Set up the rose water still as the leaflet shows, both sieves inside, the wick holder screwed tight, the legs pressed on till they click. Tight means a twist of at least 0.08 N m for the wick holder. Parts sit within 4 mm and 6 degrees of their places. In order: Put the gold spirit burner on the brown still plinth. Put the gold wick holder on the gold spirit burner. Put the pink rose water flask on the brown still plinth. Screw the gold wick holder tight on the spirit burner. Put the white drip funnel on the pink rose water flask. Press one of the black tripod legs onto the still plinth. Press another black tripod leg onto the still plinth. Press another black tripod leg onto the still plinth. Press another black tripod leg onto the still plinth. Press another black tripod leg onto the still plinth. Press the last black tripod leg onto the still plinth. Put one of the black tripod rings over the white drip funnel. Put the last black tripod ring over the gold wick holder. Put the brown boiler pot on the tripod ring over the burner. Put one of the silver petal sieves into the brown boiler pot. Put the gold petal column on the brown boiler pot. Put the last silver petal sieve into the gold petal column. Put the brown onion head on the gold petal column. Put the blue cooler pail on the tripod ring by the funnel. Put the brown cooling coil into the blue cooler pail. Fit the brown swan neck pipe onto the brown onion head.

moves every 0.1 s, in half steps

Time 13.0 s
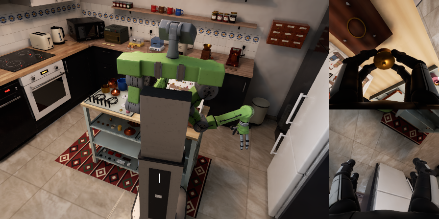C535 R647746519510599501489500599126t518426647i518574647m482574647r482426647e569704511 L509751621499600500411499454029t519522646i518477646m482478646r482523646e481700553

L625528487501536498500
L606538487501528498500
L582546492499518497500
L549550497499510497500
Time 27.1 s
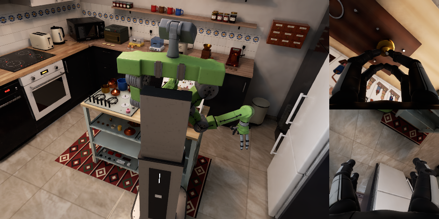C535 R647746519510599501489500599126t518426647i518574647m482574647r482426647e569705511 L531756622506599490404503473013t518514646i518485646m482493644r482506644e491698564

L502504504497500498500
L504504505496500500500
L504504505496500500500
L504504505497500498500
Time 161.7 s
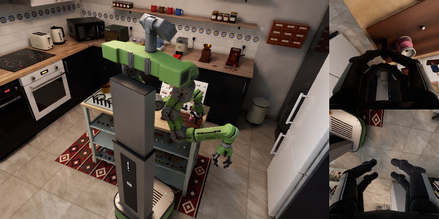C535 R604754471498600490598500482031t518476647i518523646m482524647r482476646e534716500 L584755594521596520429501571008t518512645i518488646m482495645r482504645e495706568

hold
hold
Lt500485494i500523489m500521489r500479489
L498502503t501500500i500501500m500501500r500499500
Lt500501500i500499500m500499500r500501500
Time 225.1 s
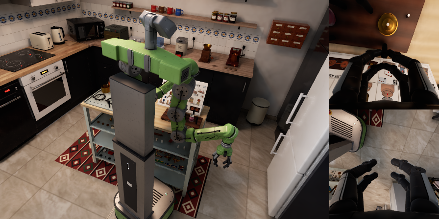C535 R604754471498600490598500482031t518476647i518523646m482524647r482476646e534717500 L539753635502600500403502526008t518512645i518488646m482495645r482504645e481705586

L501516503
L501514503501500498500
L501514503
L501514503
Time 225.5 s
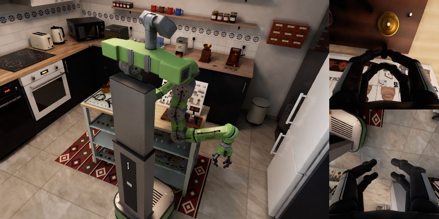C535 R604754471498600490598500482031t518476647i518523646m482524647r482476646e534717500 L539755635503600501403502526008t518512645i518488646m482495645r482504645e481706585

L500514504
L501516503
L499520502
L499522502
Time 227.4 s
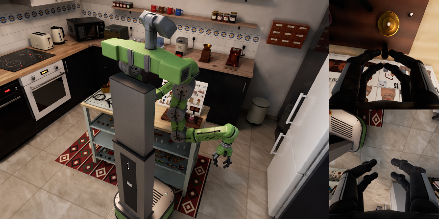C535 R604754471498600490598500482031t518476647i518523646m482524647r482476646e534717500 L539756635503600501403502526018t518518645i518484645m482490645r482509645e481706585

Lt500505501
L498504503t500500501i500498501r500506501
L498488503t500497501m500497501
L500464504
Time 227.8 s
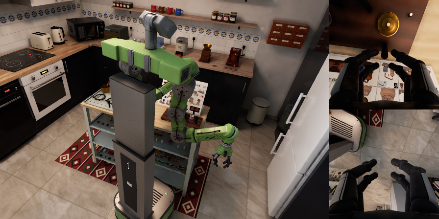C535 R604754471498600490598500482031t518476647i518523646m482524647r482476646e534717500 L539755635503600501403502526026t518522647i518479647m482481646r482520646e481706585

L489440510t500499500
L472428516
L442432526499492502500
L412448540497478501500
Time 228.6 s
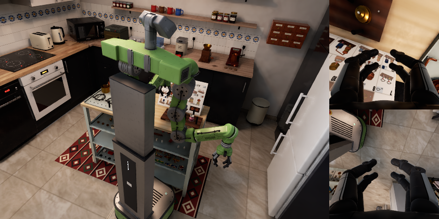C535 R603754471498600490598500482031t518476647i518523646m482524647r482476646e534717500 L510735647504600501400504503025t518521647i518479647m482480647r482520646e470702588

L377498544499470502500
L376500539499470502500
L374502534498470503500
L373504528498470503500
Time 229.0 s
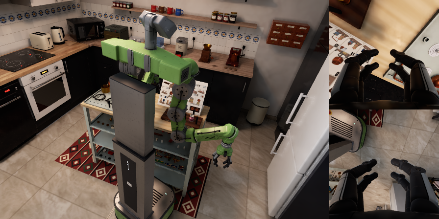C535 R604754471498600490598500482031t518476647i518523646m482524647r482476646e535717500 L484733654504600501402504482025t518521647i518479647m482480647r482520646e461701588

L370508521501470503500
L371510515501468503500
L371510508500468504500
L371512504498468503500
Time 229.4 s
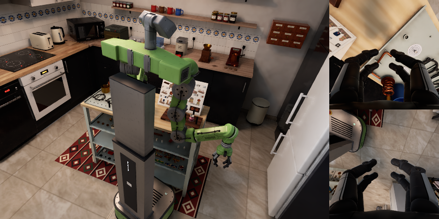C535 R604754471498600490598500482031t518476647i518523646m482524647r482476646e535717500 L458733657502600502408503460025t518521647i518479647m482480647r482520646e453701587

L373514497498468503500
L373516493501468503500
L372518488501468503500
L372520483499468502500
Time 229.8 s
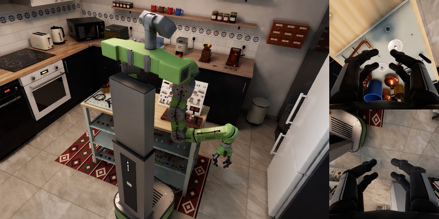C535 R604754471498600490598500482031t518476647i518523646m482524647r482476646e535717500 L431735655501600502419503441025t518521647i518479647m482480647r482520646e445702586

L375520478496468502500
L376522473496470502500
L378524470498468503500
L379530468499464502500
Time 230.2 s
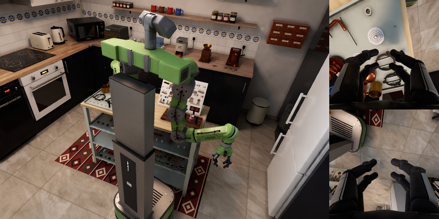C535 R604754471498600490598500482031t518476647i518523646m482524647r482476646e535717500 L406739648501600501435501424025t518521647i518479647m482480647r482520646e437703586

L389534470499468502500
L403538474499476502500
L430542483499486502500
L462546493499494502500
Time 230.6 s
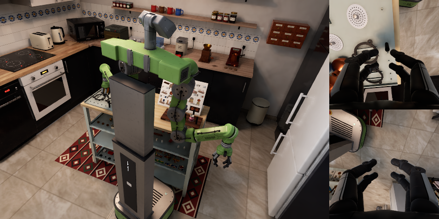C535 R603754471498600490598500482031t518476647i518523646m482524647r482476646e535717500 L386745642501600500450501414025t518521647i518479647m482480647r482520646e430705586

L486536501
L496520502
hold
L500506504
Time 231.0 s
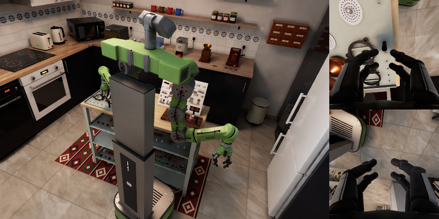C535 R604754471498600490598500482031t518476647i518523646m482524647r482476646e535717500 L384749642500600500450500413025t518521647i518479647m482480647r482520646e430706586

hold
L497514505
L498526503
L498536503
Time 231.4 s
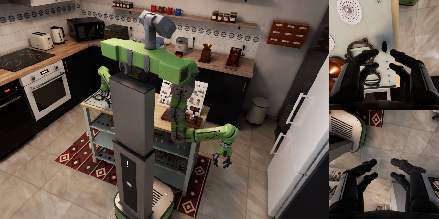C535 R604754471498600490598500482031t518476647i518523646m482524647r482476646e535717500 L384751642500600500450500413025t518521647i518479647m482480647r482520646e430707586

L500542504
L500540504
L500532504
L498520503
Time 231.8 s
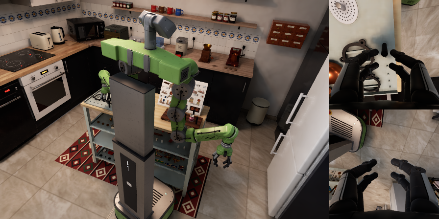C535 R604754471498600490598500482031t518476647i518523646m482524647r482476646e535717500 L384758642501600500450500413025t518521647i518479647m482480647r482520646e430708585

L498512503
hold
Li500501500m500501500
Lt500495500i500505500m500506500r500496500
hold
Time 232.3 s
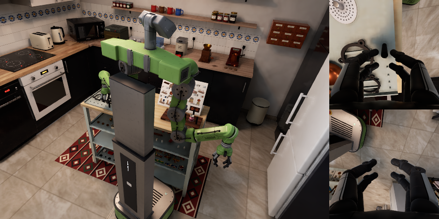C535 R604754471498600490598500482031t518476647i518523646m482524647r482476646e535717500 L384759642500600500450500413023t518520647i518481647m482481647r482520646e431708585

Lt500495500i500505500m500506500
Lt500495500i500506500m500506500r500496500
Lt500495500i500506500m500506500r500496501
Lt500495500i500506500m500506500
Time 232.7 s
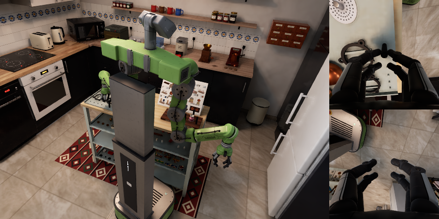C535 R604754471498600490598500482031t518476647i518523646m482524647r482476646e535717500 L384759642500600500450500413012t518514647i518486647m482488647r482515646e431708585

Lt500500499i500501499m500506499r500495500
Lm500506500r500494500
Lr500494500
Lm500503500r500494500
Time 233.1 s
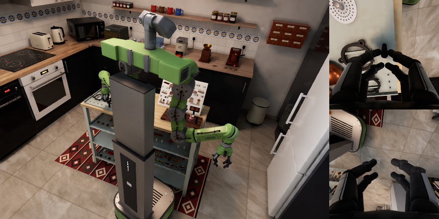C535 R604754471498600490598500482031t518476647i518523646m482524647r482476646e535717500 L384759642500600500450500413013t518515646i518486647m482494647r482509647e431708585

Li500502499m500502499r500498499
Lt500487495i500520492m500519490r500482490
Lt500476488i500534480m500533477r500468478
Lt500470483i500541472m500540468r500461470
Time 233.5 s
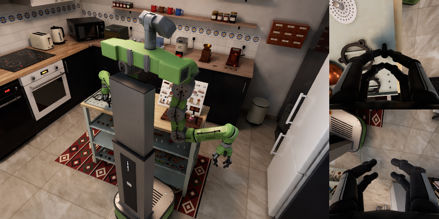C535 R604754471498600490598500482031t518476647i518523646m482524647r482476646e535717500 L384759642500600500450500413009t518513646i518488646m482496646r482507646e431708585

hold
Lt500471483m500538470
hold
hold
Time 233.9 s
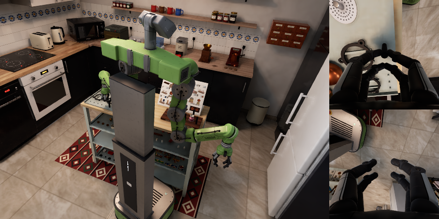C535 R604754471498600490598500482031t518476647i518523646m482524647r482476646e535717500 L384759642500600500450500413008t518512646i518488646m482497645r482506645e431708585

L500484504
L504464505
L522446511
L548440517498502499500
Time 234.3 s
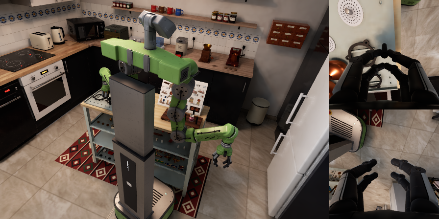C535 R603754471498600490598500482031t518476647i518523646m482524647r482476646e535717500 L387750643500600501450501413008t518512646i518488646m482497645r482506645e431707585

L580446530498518499500
L605460538498534499500
L619474542500540500500
L622482542500536500500
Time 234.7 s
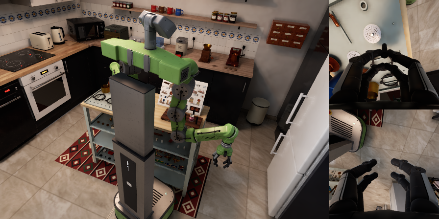C535 R604754471498600490598500482031t518476647i518523646m482524647r482476646e535717500 L409741649499600501432500426008t518512646i518488646m482497645r482506645e438706586

L625490536499534497500
L628494531499532497500
L628500524499532497500
L630502521498532499500
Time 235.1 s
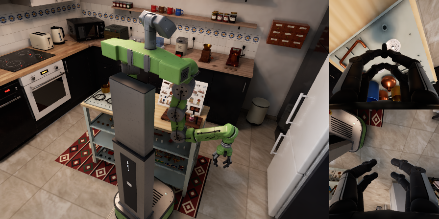C535 R604754471498600490598500482031t518476647i518523646m482524647r482476646e535717500 L435739655499600501417500444008t518512646i518488646m482497645r482506645e446705586

L630504514497532498500
L631506507497532498500
L631510500497532498500
L631510496498532499500
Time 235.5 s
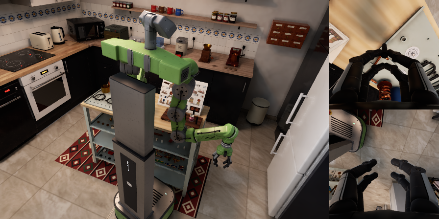C535 R604754471498600490598500482031t518476647i518523646m482524647r482476646e535717500 L462740655499600499407499464008t518512646i518488646m482497645r482506645e454704586

L629510485498534499500
L627510472497534498500
L622512457498534496500
L617510447499536497500
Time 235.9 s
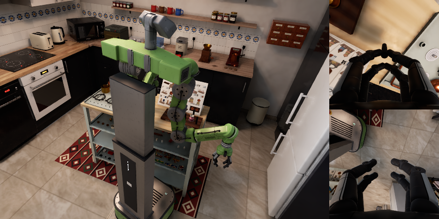C535 R604754471498600490598500482031t518476647i518523646m482524647r482476646e535717500 L488741647499600498401499487008t518512646i518488646m482497645r482506645e461705585

L609510433499536497500
L602508421500536496500
L594512415500538496500
L588518413499538497500
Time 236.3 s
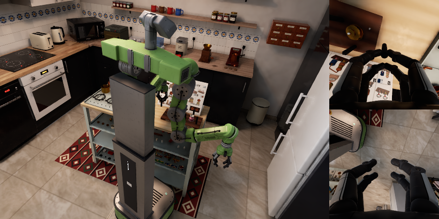C535 R604754471498600490598500482031t518476647i518523646m482524647r482476646e535717500 L509742631499600500401500514008t518512646i518488646m482497645r482506645e465707577

L575530424499530497500
L557540441499518497500
L534544467499508497500
L513542489
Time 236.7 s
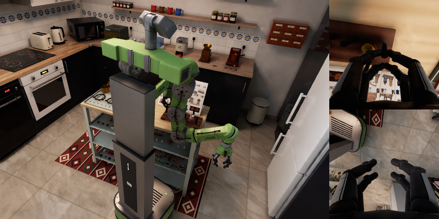C535 R604754471498600490598500482031t518476647i518523646m482524647r482476646e534717500 L519749620500600500403500526008t518512646i518488646m482497645r482506645e466711572

L503528499
L501512503
hold
hold
L501506503
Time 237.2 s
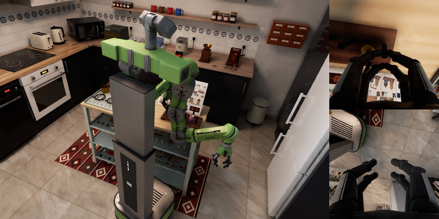C535 R604754471498600490598500482031t518476647i518523646m482524647r482476646e534717500 L519751620501600500403501525008t518512646i518488646m482497645r482506645e465712571

L501510503502500501500
L501512503
L499514502
L501514503
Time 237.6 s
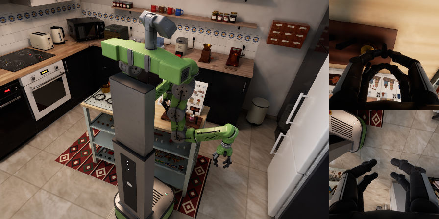C535 R604754471498600490598500482031t518476647i518523646m482524647r482476646e535717500 L519753619500600501403500525008t518512646i518488646m482497645r482506645e465713571

L501514503
L500514504
L500514504
L501514503
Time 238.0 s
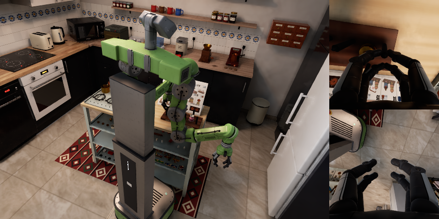C535 R604754471498600490598500482031t518476647i518523646m482524647r482476646e534717500 L519755620500600501403500526008t518512646i518488646m482497645r482506645e465713571

L499514502
L499514502
L499516502
L499520502
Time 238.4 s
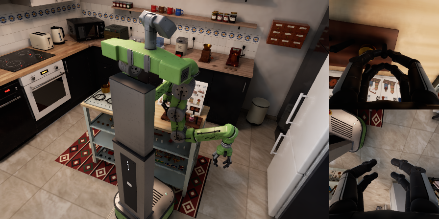C535 R603754471498600490598500482031t518476647i518523646m482524647r482476646e534717500 L519756619500600501403500526008t518512645i518488646m482497645r482506645e465714570

L500504504
hold
hold
hold
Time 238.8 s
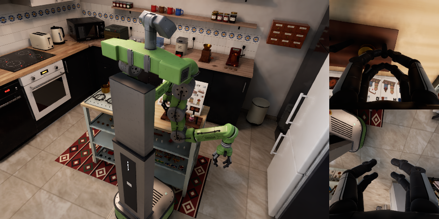C535 R604754471498600490598500482031t518476647i518523646m482524647r482476646e535717500 L519756620500600500403500525008t519512645i518489645m482497645r482506645e465714571

R499500502
hold
L501504503t500474485i500536477m500535473r500465475
Lt500488494i500518492m500518490r500482491
Lt500501500i500500501m500500501r500500501
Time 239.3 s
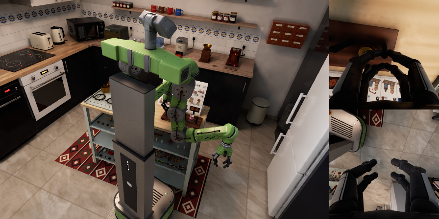C535 R603754471498600490598500482031t518476647i518523646m482524647r482476646e535717500 L519756620500600501403500526009t518513646i518488646m482496646r482507646e465714570

Lt500501500i500499500m500499500r500501500
L499504502t500501500i500498500m500499500r500501500
Lt500501500i500498500m500499499r500501499
Lt500503499i500497499m500497499r500503499
Lt500508500i500493500m500488500r500510500
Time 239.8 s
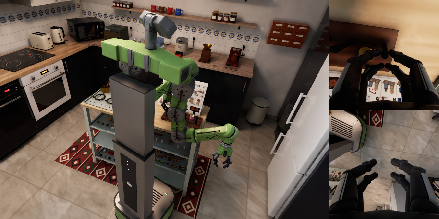C535 R604754471498600490598500482031t518476647i518523646m482524647r482476646e534717500 L519756619500600501403500526016t518517646i518485646m482493646r482510646e465714570

Lm500486500r500510500
Lt500503501i500496501m500488501r500509501
Lt500499501
L501486503i500499500
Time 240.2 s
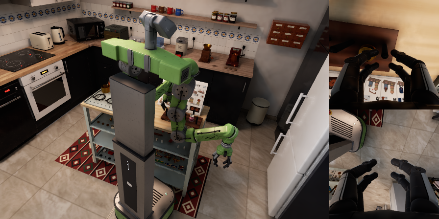C535 R604754471498600490598500482031t518476647i518523646m482524647r482476646e534717500 L519756619500600501403500525026t518522647i518480647m482480647r482520646e465714570

L500464504t500501500i500498500m500497500r500503500
L493440512t500507500i500492500m500492500r500508500
L481426524t500512500i500487500m500487500r500513500
L458436549500496500500t500516500i500483500m500483500r500517500
